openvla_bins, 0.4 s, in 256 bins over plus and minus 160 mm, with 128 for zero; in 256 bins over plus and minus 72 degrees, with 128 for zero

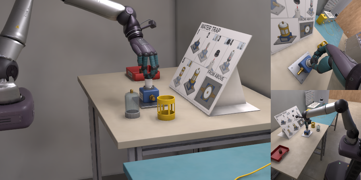R 50 -61 1673, 4 97 25, 55 19 -81, 20, tips 12 29 124, 24 62 125, 6 66 126, -10 43 56, -22 42 51. Base. Camera 494, -3 -96 -26

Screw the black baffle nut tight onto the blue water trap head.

128 128 128 129 139 131 10 128 128 128 128 128 128 128 127 127 128 128 128 128 128 128 128 128 128
